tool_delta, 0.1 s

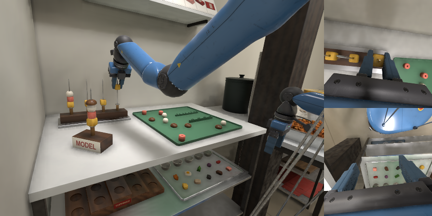R 497 312 636, -4 100 6, -78 0 -62, 94. L -219 118 826, -27 82 51, 88 0 47, 25. Camera 1129, 2 26 97, 100 -6 0

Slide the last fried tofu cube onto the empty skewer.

R500500500 L484499524501500499495
